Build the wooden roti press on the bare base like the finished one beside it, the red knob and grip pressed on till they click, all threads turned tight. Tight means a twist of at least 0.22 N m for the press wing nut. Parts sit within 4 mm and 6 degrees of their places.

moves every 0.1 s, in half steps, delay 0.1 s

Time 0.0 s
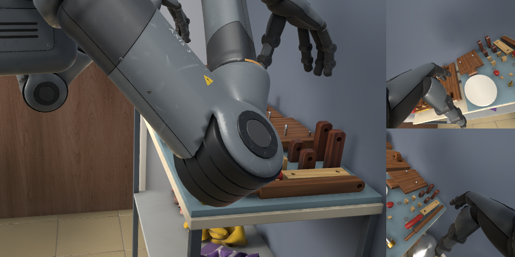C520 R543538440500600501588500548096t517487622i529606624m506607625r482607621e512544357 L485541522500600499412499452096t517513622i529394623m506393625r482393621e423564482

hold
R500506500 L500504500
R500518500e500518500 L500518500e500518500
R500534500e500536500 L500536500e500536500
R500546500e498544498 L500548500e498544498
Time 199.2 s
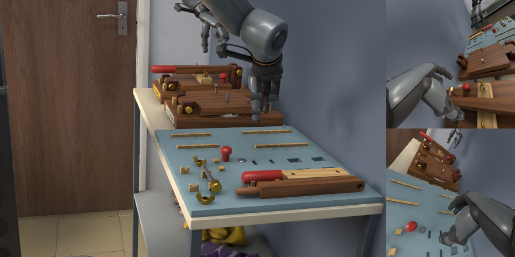C520 R543576495504600499523500597063t517507624i527586624m506587624r487540567e480481421 L524566646515598486428520566056t517503624i528405625m506456575r487459566e420498650

R578478441497460505500
R583474436495458505500
R579476439495458505500
R567480449494464503500
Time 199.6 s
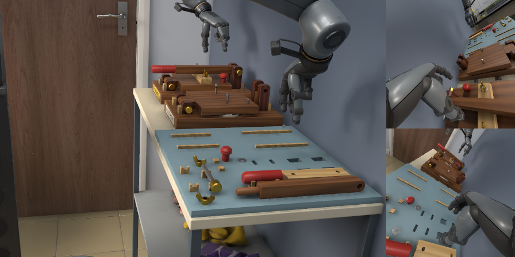C520 R560571481501600497494503600063t517507624i527586624m506587624r487540567e487489427 L524566645515598486428520566056t517503624i528405625m506456575r487459566e420498650

R550486461496474501500
R532492473496482501500
R514496486
hold
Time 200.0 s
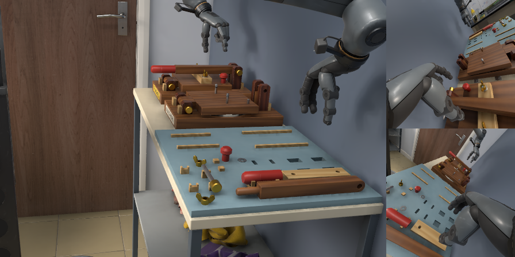C520 R570568474500600496476504597063t517507624i527586624m506587624r487540567e496495438 L524567646515598486428520566056t517503624i528405625m506456575r487459566e420498650

hold
hold
R500504500
R500508500e502504500 L500498500e496504503
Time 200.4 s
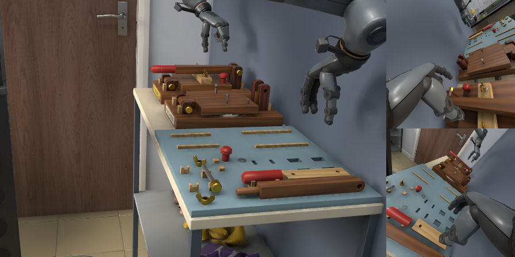C520 R570568474501600495476505597063t517507624i527586624m506587624r487540567e496495438 L524566646515598486428520566056t517503624i528405625m506456575r487459566e420498650

R500514500e502512500 Le495508505
R500520500e500520500 Le493510507
R500526500e500526500 Le493512507
R500530500e500532500 Le493516507
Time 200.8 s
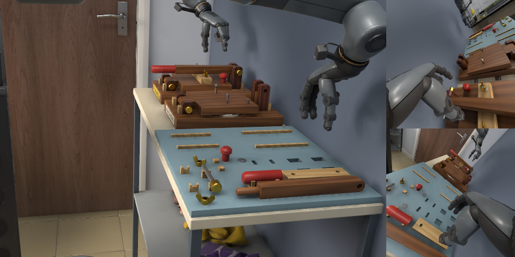C520 R570572474500600495476505597063t517507624i527586624m506587624r487540567e496497438 L524566646515598486428520566056t517503624i528405625m506456575r487459566e419499650

R500534500e500536500 Le493520507
R500538500e500538500 Le491522508
R500540500e500540500 Le493522507
R500540500e500542500 Le493522507
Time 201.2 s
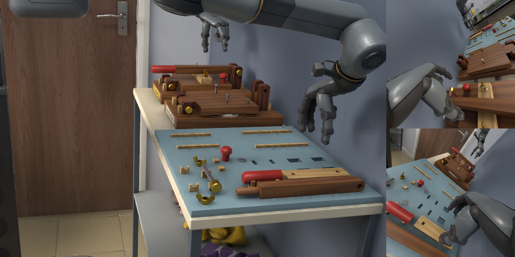C520 R570580474501600495476505597063t517507624i527586624m506587624r487540567e496505438 L524566646515598486428520566056t517503624i528405625m506456575r487459566e418503652

R498540500e500542500 L500498498e493522505
R498540500e500540500 Le493522505
R500536500e500536500 Le495522505
R500532500e500534500 Le497520505
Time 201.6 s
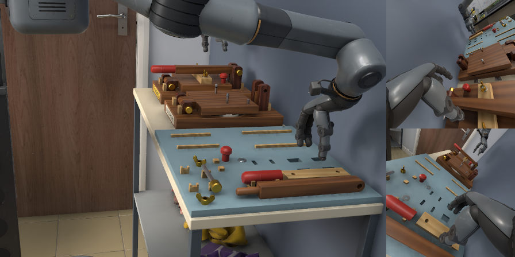C520 R569589474500600495476505597063t517507624i527586624m506587624r487540567e496514438 L524566646515598486428520566056t517503624i528405625m506456575r487459566e416508653

R500528500e500530500 L500500500e496516503
R500524500e500524500 L498502500e498514502
R500518500e500516500 Le498512502
R500510498e500510500
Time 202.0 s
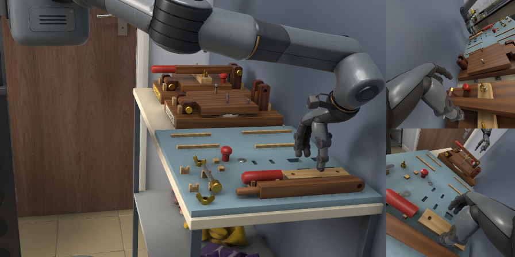C520 R570595474501600495476505597063t517507624i527586624m506587624r487540567e496520438 L524566646515598486428520566056t517503624i528405625m506456575r487459566e415512654

L500500500
hold
hold
R500502502
R500512502
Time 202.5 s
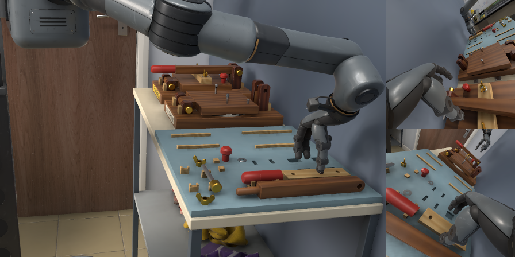C520 R570596474501600495476505597063t517507624i527586624m506587624r487540567e496522438 L524566646515598486428520566056t517503624i528405625m506456575r487459566e415513654

R500524500
R500530500
R500528500498500500500t500504500i500496500m500497500
R500520500t500506500i499494500m500495500
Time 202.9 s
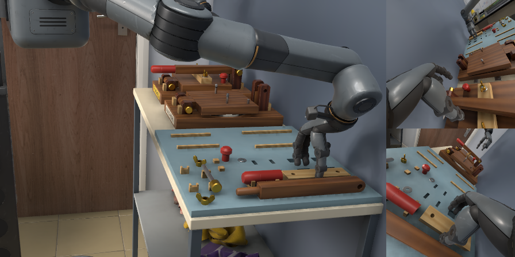C520 R570601474500600495476505597063t517507624i527586624m506587624r487540567e497524440 L524566646515598486428520566056t517503624i528405625m506456575r487459566e415513654

R500514500
Rt500505500i499495500m500495500
Rt500498500i500495500m500495500
Ri500495500m500495500
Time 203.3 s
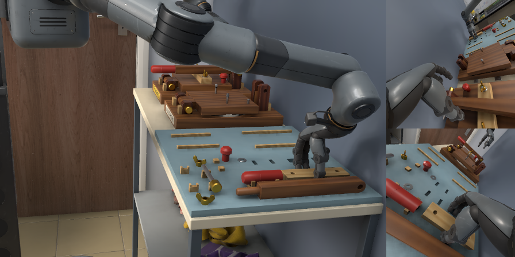C520 R570603474500600494476506597051t517512624i527580624m506581624r487540567e497525441 L524566646515598486428520566056t517503624i528405625m506456575r487459566e415513654

Rt500497500i500495500m500495500
Ri500495500m500495500
Ri500496500m500495500
Ri500496500m500495500
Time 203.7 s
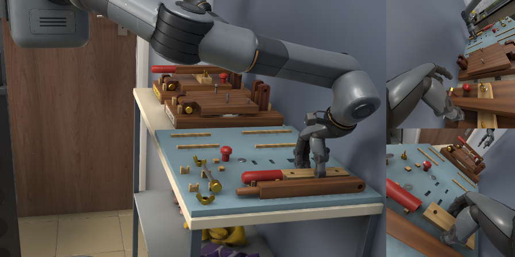C520 R570603474500600494476506597048t517509624i526573624m506575624r487540567e497525441 L524567646515598486428520566056t517503624i528405625m506456575r487459566e415513654

Ri500496500m500495500
Ri500496500m500495500
Ri500496500m500495500
Ri500496500m500495500
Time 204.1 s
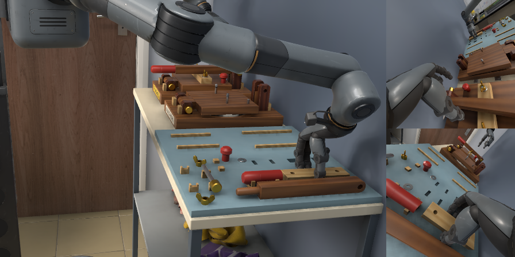C520 R570603474500600494476506597043t517509624i526569624m506569624r487540567e497525441 L524567646515598486428520566056t517503624i528405625m506456575r487459566e415513654

Ri500496500m500495500
Ri500496500m500495500
Ri500496500m500495500
Ri500495500m500501500
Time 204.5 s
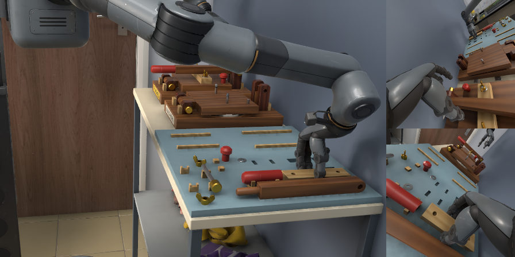C520 R570603474500600494476506597039t517509624i525564625m506564625r487540567e497525441 L524567646515598486428520566056t517503624i528405625m506456575r487459566e415513654

Ri500495500m500501500
Rt500509499i500498499m500496498
Rt501521498i500494498m500490497r500500498
R498498502t502532495i499489496m500486495r500500497
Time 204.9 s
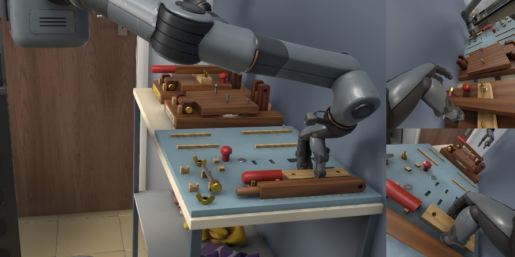C520 R570603474500600494476506597036t517509623i525562625m506562624r487540567e497525441 L524567646515598486428520566056t517503624i528405625m506456575r487459566e415513654

R497484509500502500500t502532494i499486495m500486494
R497470521500508500500t502533493i499483494m500483493r500500497
R492468550500518500500r500500497
R485472579500528500500
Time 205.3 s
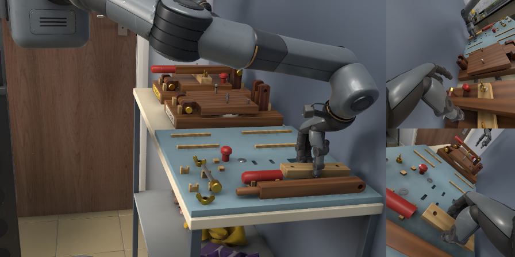C520 R569599477500600494481506598034t516512624i525562625m506562625r487540563e496524439 L524567646515598486428520566056t517503624i528405625m506456575r487459566e415513654

R480472601500538500500r500500497e486478476
R477470609502542500500e493472481
R476470613502542500500e496482490
R476468615502542500500r500501498e504490501
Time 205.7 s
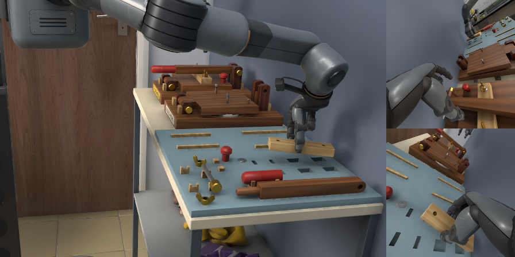C520 R565593499498600494508506599034t516512624i525562625m506562625r487540560e494519435 L524567646515598486428520566056t517503624i528405625m506456575r487459566e415513654

R476468615502544500500
R474470614502544500500
R470470612502544500500t503533493m500483492r500501498
R463470611502544500500
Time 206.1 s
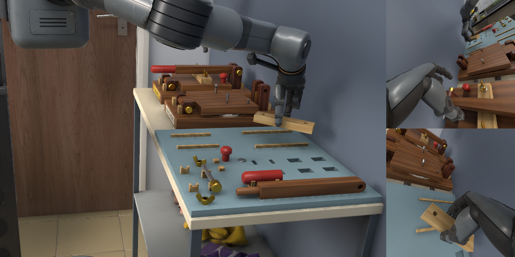C520 R559587524497600495539506592034t516512624i525562625m506562625r487541558e496519436 L524567646515598486428520566056t517503624i528405625m506456575r487459566e415513654

R457470608500542500500
R452470605500542498500
R446470604502544498500
R444470602502544500500
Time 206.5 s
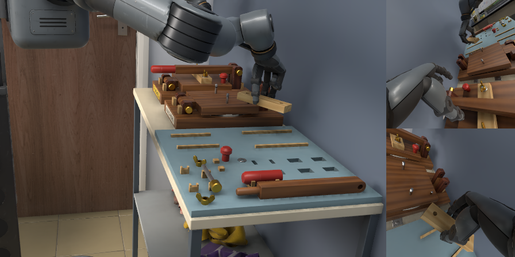C520 R550580547496600496566506575034t516512624i525562625m506562625r487542556e501526446 L524567646515598486428520566056t517503624i528405625m506456575r487459566e415513654

R444470602500542500500
R442470603500542500500
R440472603502542500500
R443480598502540498500
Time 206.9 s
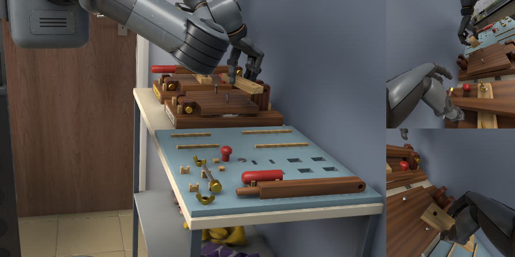C520 R537573570495600498586505550034t516512624i525562625m506562625r487542556e506535465 L524567646515598486428520566056t517503624i528405625m506456575r487459566e415513654

R452504581500534498500e500514603
R463526561500526500500e494512576
R481540531
R495540507500504500500
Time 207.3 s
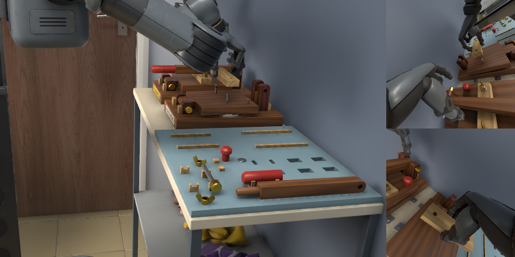C520 R528576586495600500595505529034t517512624i525562625m506562625r487542556e506539487 L524567646515598486428520566056t517503624i528405625m506456575r487459566e415513654

R501526496
hold
hold
hold
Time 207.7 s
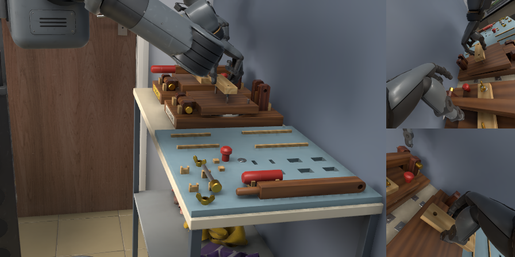C520 R528580586495600500596505529034t516512624i525562625m506562625r487542556e505541488 L524566646515598486428520566056t517503624i528405625m506456575r487459566e415513654

hold
hold
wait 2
R496502501499500494500
R494506501498500490500
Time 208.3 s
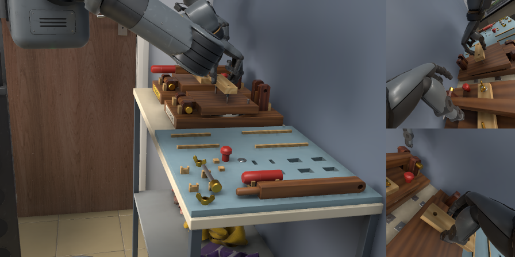C520 R528580586495600500596505529034t516512624i525562625m506562625r487542556e505541488 L524567646515598486428520566056t517503624i528405625m506456575r487459566e415513654

R496508501499500492500
R500510500
R500510500
R500510500
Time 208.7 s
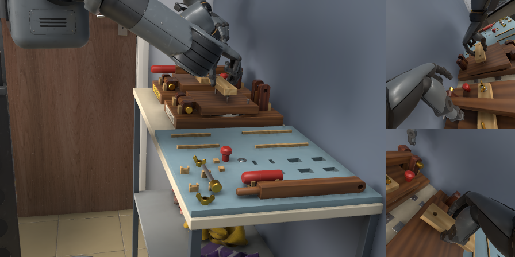C520 R527582586500600499596500529034t516512624i525562625m506562625r487542556e505542488 L524567646515598486428520566056t517503624i528405625m506456575r487459566e415513654

R500510500t504533493m500482491r500501500
R500510500
R500508500
R500508500
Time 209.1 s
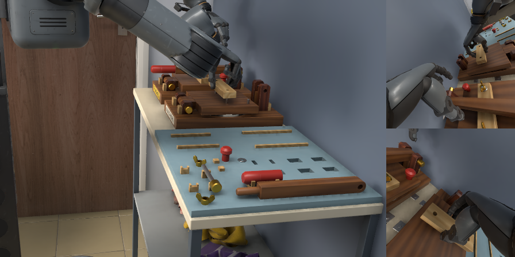C520 R527584586500600499596500529034t517512624i525562625m506562625r486543556e504542488 L524567646515598486428520566056t517503624i528405625m506456575r487459566e415513654

R500510500
R500510500
R500510500
R500510500
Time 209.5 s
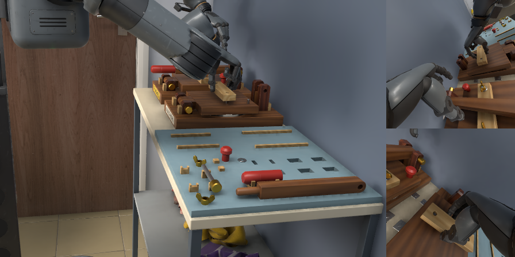C520 R527586586500600499596500529034t517511624i525562625m506562625r486543556e504543488 L524567646515598486428520566056t517503624i528405625m506456575r487459566e415513654

R500510500
R500510500
R500510500
R500508500
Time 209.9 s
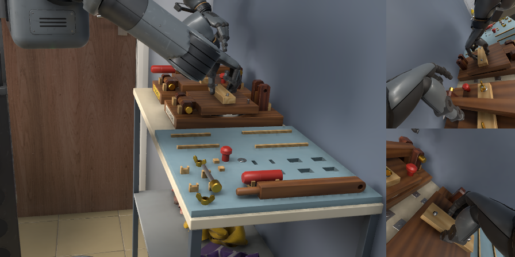C520 R527589586500600499596500529034t517511624i525562625m506562625r486543556e503544488 L524567646515598486428520566056t517503624i528405625m506456575r487459566e415513654

R500504500
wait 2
Rt502524496i499489496m500488494
R500500500t501507500i500497499m500496499
Rt500499500i500501500m500501500
Rt500499500i500501500m500501500
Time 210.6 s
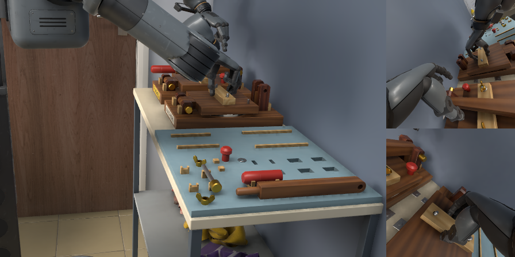C520 R527589586500600499596501529035t517511624i525562625m506562625r486543556e503544488 L524567646515598486428520566056t517503624i528405625m506456575r487459566e415513654

Rt500499500i500502500m500502500
Rt500498500i500502500m500502500
Rt500496500i501508500m500508500r500499502
Rt500494499i502516500m500517499r500499505
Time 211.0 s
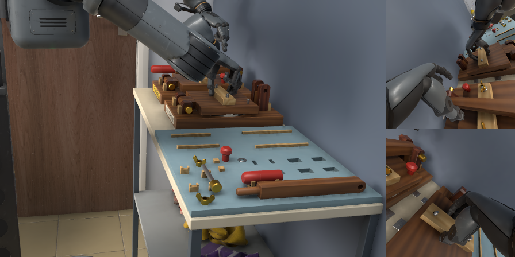C520 R527590586500600499596500529040t517508624i525565625m506564625r486543556e503544488 L524567646515598486428520566056t517503624i528405625m506456575r487459566e415513654

Rt500491500i502520500m500521499r500499505
R498496500t500488500i502520500m500521499r500499505
R496478499t500493500r500499505
R495460493t500499500r500499505e511484492
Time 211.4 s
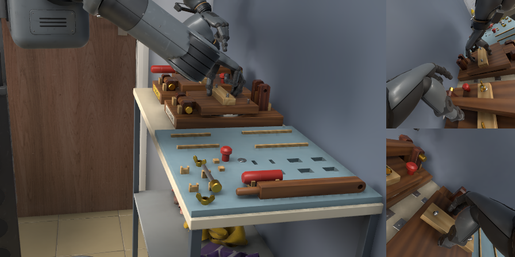C520 R527589586500600499596500529070t517499624i527585625m506585625r487541562e503544488 L524567646515598486428520566056t517503624i528405625m506456575r487459566e415513654

R500462465502496498500t500503500
R508474434502490498500t500498500i501506500m500506500
R517492402503486495500t500492499i501508500m500511500
R521506381505486495500t500490498i501513498m500514500
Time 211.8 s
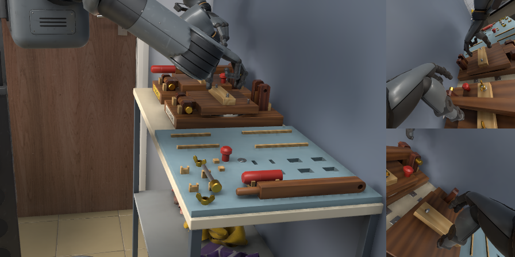C520 R527582579502600500595499532079t517497624i528593625m506593624r487540566e505542480 L524567646515598486428520566056t517503624i528405625m506456575r487459566e415513654

R522514371505484495500e472466353
R522516371505484493500
R522514373503484493500
R522514373503484493500i500501500
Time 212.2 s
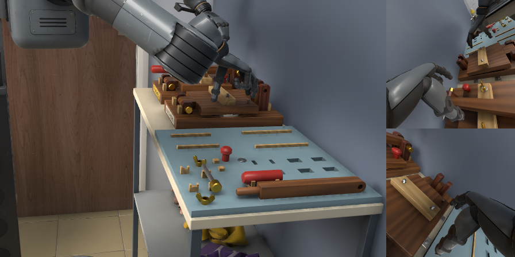C520 R532584553506600505590492543096t517488622i529605623m506607624r487540567e498535449 L524566646515598486428520566056t517503624i528405625m506456575r487459566e415513654

R524514373505484493500e436408391
R526514370505484493500e435396411
R526512370505484493500e437396433
R525512376505486493500e444400452
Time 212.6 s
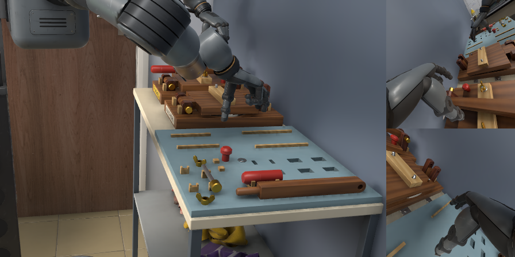C520 R537587525511599509584486553096t517488622i529606623m506607624r487540567e485517426 L524566646515598486428520566056t517503624i528405625m506456575r487459566e415513654

R518510398503488495500e455428471
R514508421504488497500e467452483
R511508433504490497500
R510510434504490497500
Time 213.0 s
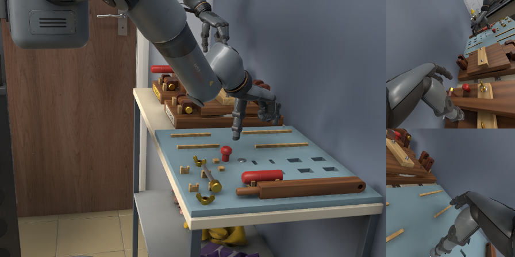C520 R541589503514598513577481561096t517487622i529606623m506607624r487540567e474500418 L524566646515598486428520566056t517503624i528405625m506456575r487459566e415513654

R509510428504490497500
R512510421502490498500
R511512429501492496500
R508518448
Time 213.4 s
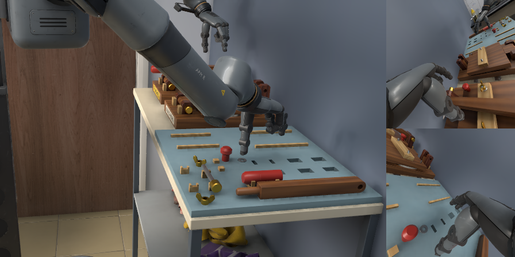C520 R543591488515598516572478566096t517487622i529606623m506607624r487540567e464505413 L524567646515598486428520566056t517503624i528405625m506456575r487459566e415513654

R505518471502498498500
hold
hold
R500498500
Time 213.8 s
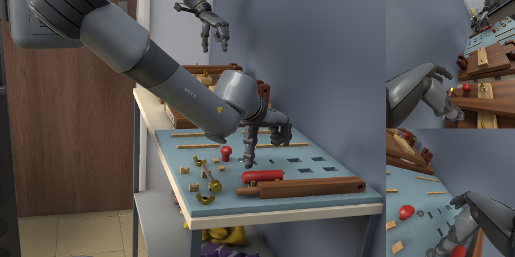C520 R545594480516597518570476568096t517487622i529606623m506607624r487540567e458512412 L524567646515598486428520566056t517503624i528405625m506456575r487459566e415513654

hold
hold
hold
hold
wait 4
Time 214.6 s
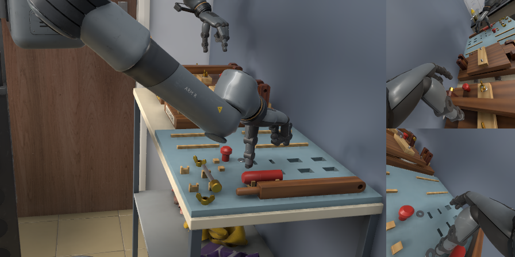C520 R545594480516597517570476568096t517487622i529606623m506607624r487540567e458512412 L524567646515598486428520566056t517503624i528405625m506456575r487459566e415513654

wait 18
R500512500
R498524500498500502500
R500528498
R500524498
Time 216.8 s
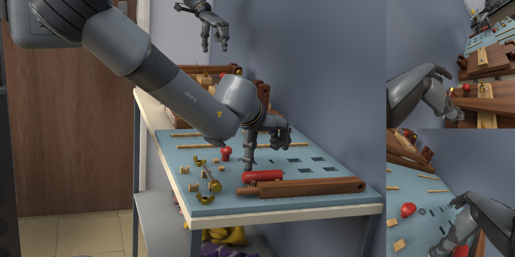C520 R545597480515597517570477568096t517487622i529606623m506607624r487540567e459513412 L524566646515598486428520566056t517503624i528405625m506456575r487459566e415513654

R500520500
R498512502
R490506504
R481506507
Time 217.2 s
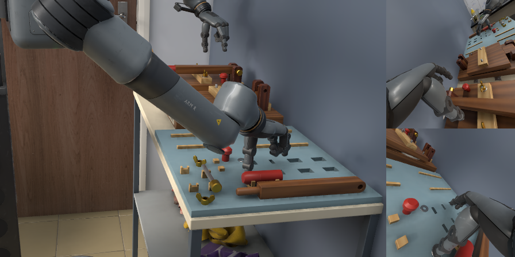C520 R544600480515597517570478568096t516487621i529606623m506607624r487540567e459516412 L524566646515598486428520566056t517503624i528405625m506456575r487459566e415513654

R475506508
R473504508
R475504510
R479504509
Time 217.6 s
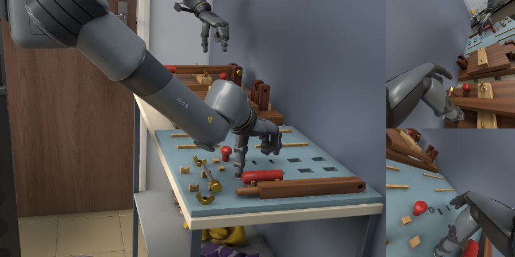C520 R539600482515598516570478568096t516487621i529606623m506607624r487540567e457514412 L524567646515598486428520566056t517503624i528405625m506456575r487459566e415513654

R487504506t502501500
hold
hold
Rt502502500
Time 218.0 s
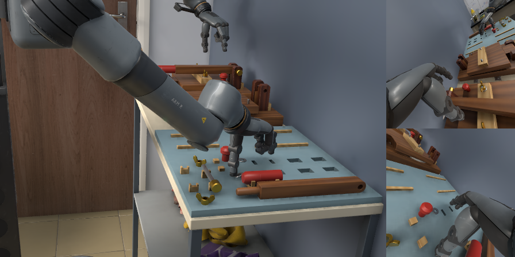C520 R537601483515598516570478568096t517487621i529606623m506607624r487540567e456515411 L524566646515598486428520566056t517503624i528405625m506456575r487459566e415513654

hold
Rt502503501
Rt501505502
Rt501506502
hold
R500502500t501504501
R500496500
